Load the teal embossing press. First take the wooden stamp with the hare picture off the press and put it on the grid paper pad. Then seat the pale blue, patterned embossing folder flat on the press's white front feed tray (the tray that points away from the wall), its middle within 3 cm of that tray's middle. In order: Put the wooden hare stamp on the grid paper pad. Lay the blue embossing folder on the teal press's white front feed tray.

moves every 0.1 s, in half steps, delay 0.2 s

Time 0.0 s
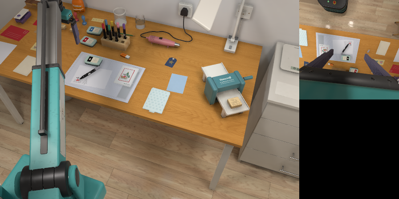C553 R396750531500600500406500534128e399685507

hold
R513502494500502500500
R534506484500506500496
R559512474501510498500
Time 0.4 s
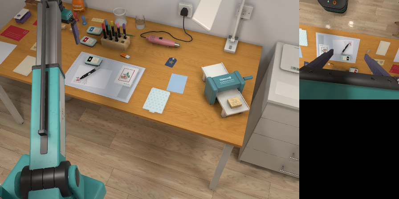C553 R397750531500600500406500534128e400685507

R579516465501512498497
R592518459501514498500
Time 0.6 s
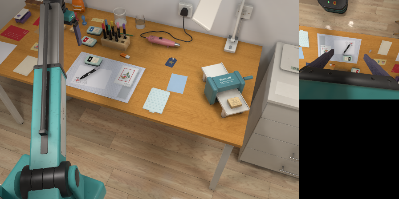C553 R403751528501600500407501537124e405687504

R598520458502516497496
R599520456502516497500
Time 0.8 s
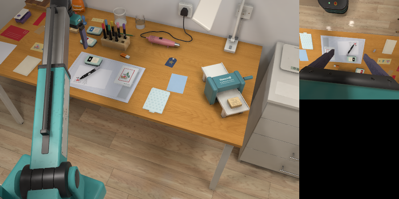C553 R412753524501600501409501542121e413688499

R597520455501516498497
R596520457501514498500
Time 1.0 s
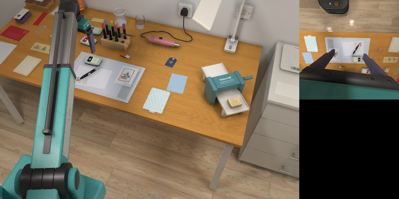C553 R423755519502600502412501548117e422691493

R598520458502514497497
R598518458502516497500
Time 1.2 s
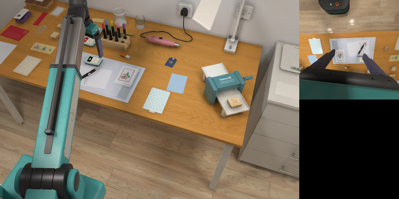C553 R434757514502600502415501552114e431693488

R596518457502516497497
R596520457502516497500
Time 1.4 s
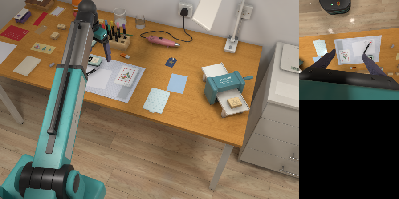C553 R444759509503600503418501557111e439695483

R596520457499516497497
R597518455499516497500
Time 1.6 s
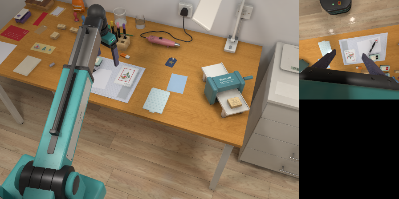C553 R454762505505600504422501562108e447697478

R597518455502514497497
R597520455502514497500
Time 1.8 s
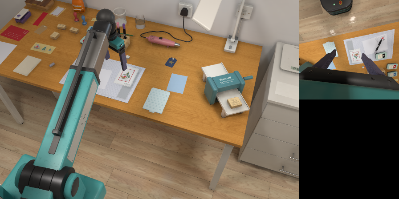C553 R465764500505600503425502567105e456698474

R598520458502516497497
R598520458502516497500
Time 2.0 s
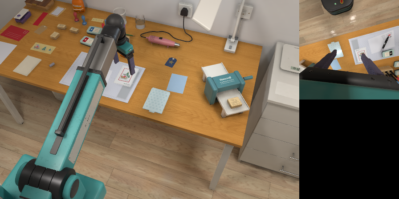C553 R475766495506600504429501570102e464700468

R596518457500516496497
R597518455500516496500
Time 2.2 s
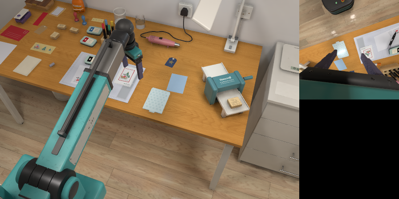C553 R486768490507600505433501575099e472702464

R599520456501516498497
R599520456501516498500
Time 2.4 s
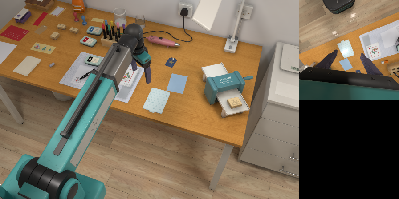C553 R496770486509600505438502579096e480704460

R596520457502514497497
R596518457502514497500
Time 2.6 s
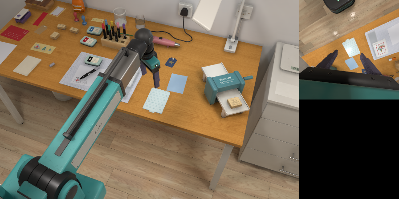C553 R507772481509599505443501582093e489706456

R596518457502516497496
R598520458500516496500
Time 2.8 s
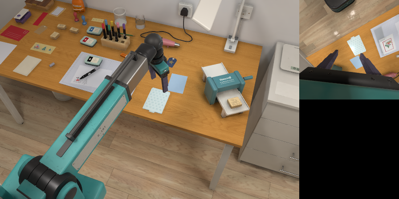C553 R517774476510599505447501585090e497708451

R598520458500516496500
R600520462502514497500
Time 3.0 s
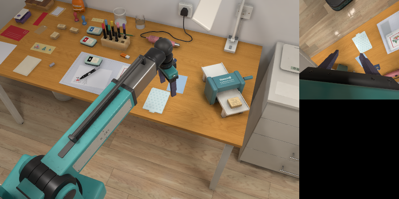C553 R528776471511599505452501588086e505710448

R601520468501514498496
R602522475501514498500
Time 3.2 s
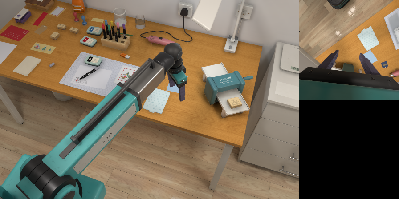C553 R539779467513599505457501590086e514712444

R603524483502512497500
R605524491502510497500
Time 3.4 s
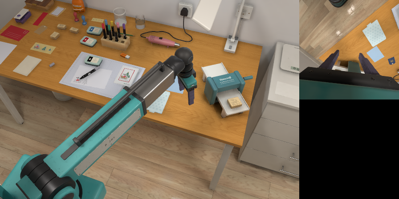C553 R550781464513599505462500593082e523714443

R604524500499508497497
R603526509499508497500
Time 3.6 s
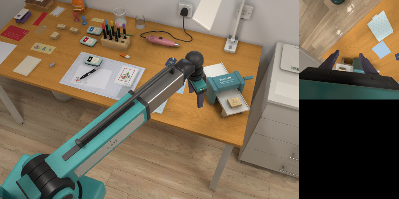C553 R561784463514599505466500594082e533716442

R602528518501506498500
R601526527501506498500
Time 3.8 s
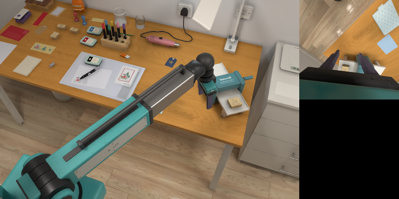C553 R572787463514599504468500595079e543718444

R598528532
R592528538
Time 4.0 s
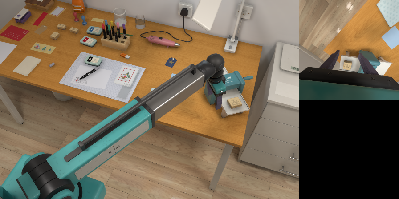C553 R583790466514599505470500596079e554721447

R585524542
R572520539
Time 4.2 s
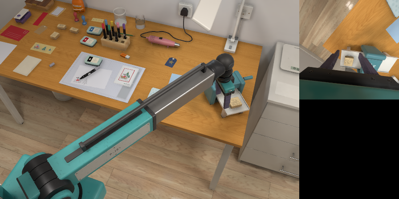C553 R593793470515599504471500596079e564724451

R557516529
R534510517
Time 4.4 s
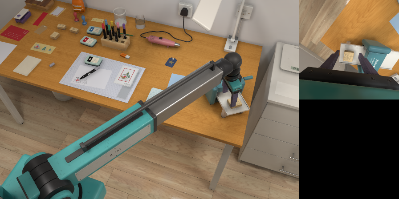C553 R601795474515599504471500596079e572726456

R513504509
R501500503
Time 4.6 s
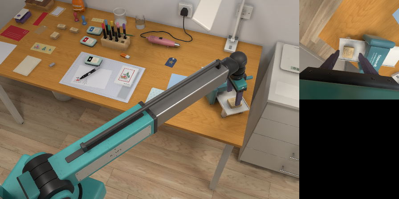C553 R606796476515599504471500596079e576727458

hold
hold
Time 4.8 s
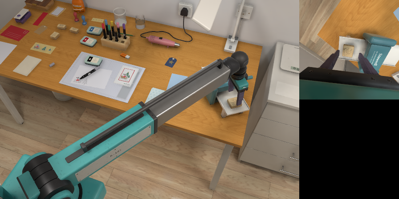C553 R606796477515599504471500596079e576727458

hold
R503516495
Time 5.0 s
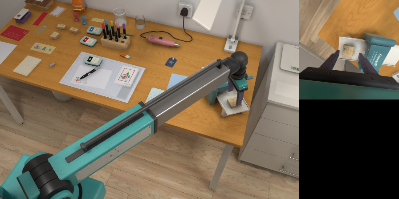C553 R606796477515599504471500596079e576727458

R505532492
R506540494
R506538499
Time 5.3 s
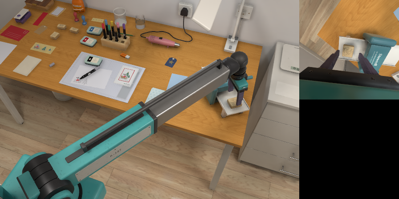C553 R606799476515599504471500596079e576730457

R504534500
R504526500
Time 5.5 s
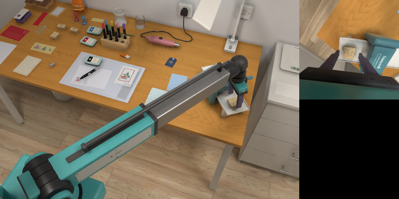C553 R607803475515599504471500596079e577734457

R502512501
R500504500
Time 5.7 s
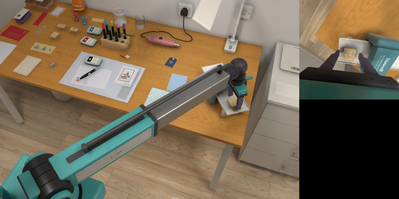C553 R607806476515599504471500596079e577736457

hold
R500500500
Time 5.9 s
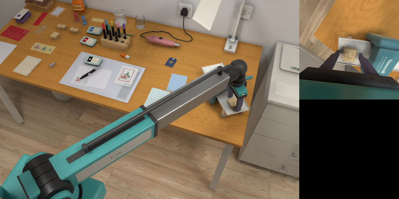C553 R608807476515599505471500596079e577737457

R500500500500502500460
R500500500500502500460
R500500500500500500460
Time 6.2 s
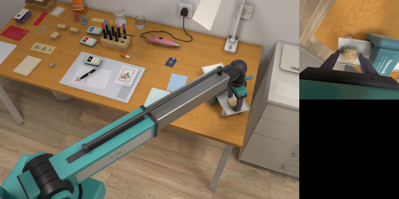C553 R608808476515599504471500596079e577737457

hold
hold
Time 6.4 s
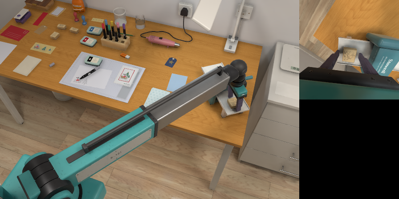C553 R608808476515599504472500596079e577737457

R500500500500500500460
R500500500500500500490
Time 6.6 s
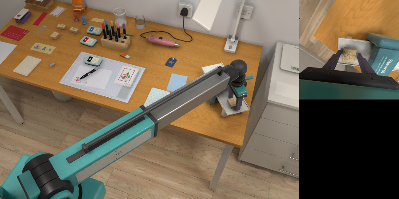C553 R608808476515599504472500596051e577737457

R500500500500500500490
R500500500500500500490
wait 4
R506480480
R510460459
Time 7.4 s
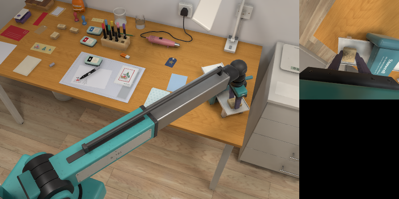C553 R608808476515599504471500596050e577737457

R493446448500496500500
R468446453500490500500
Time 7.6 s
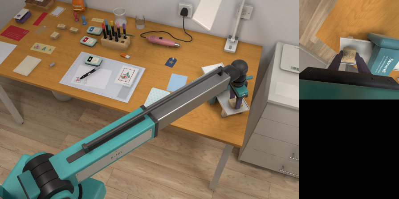C553 R609804471515599505471500596050e578733453

R433470483500486500500
R406496513500484500500
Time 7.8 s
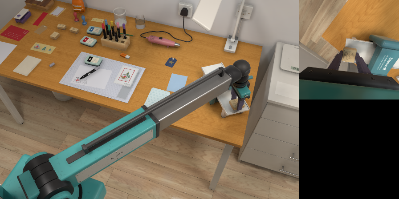C553 R605798466515599505468500595050e575728448

R392510531498482499500
R393510534499482502500
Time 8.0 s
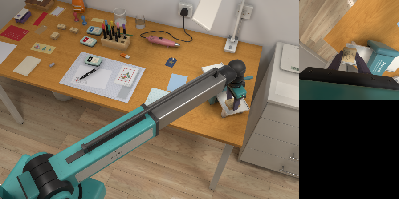C553 R596797467515599506462500593050e565728448

R394510532499482502500
R394510532500482500500
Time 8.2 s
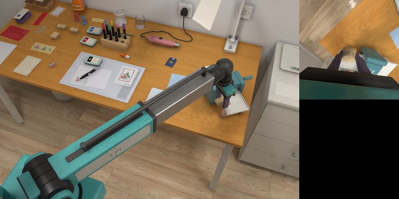C553 R584798471515599507456500590050e555729450

R391510533502482501500
R391510533501482503500
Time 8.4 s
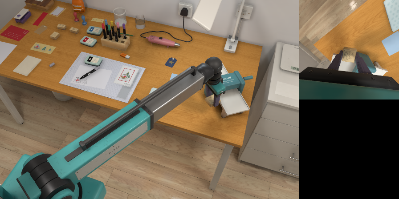C553 R573799474515599508450501587050e544730452

R392510531499480502500
R393510534500480500500
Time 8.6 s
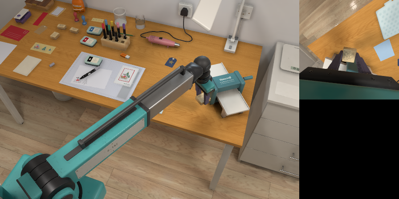C553 R561800478514599509445500583050e534730454

R391510533502482501500
R392510531501482503500
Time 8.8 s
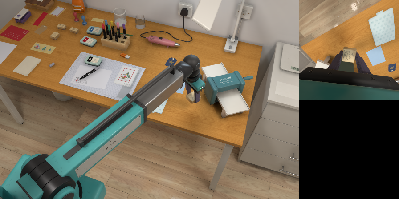C553 R549801482513599510438501579050e524731456

R394510532499482502500
R393510534499482502500
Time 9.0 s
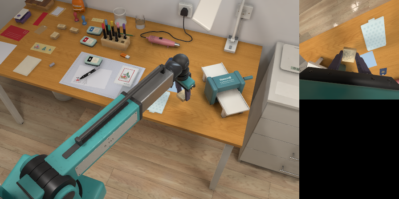C553 R538803485512599511433500575050e514732458

R391510533500482500500
R391510533502482501500
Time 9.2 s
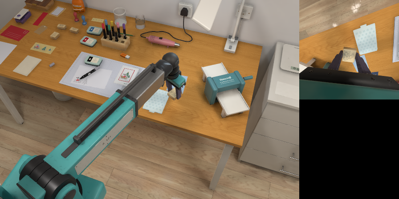C553 R526804489512599511429501570050e504733460

R391510533502482501500
R391510533499480502500
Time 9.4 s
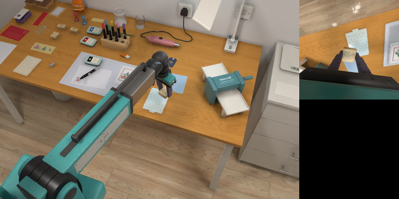C553 R514805492511599512424501565050e494734462

R392510531499480502500
R392510531501482503500
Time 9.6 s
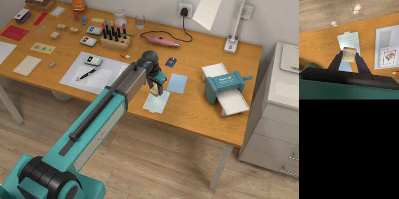C553 R503806496510599513419501559050e485735465

R392510531502482501500
R393510534500482500500
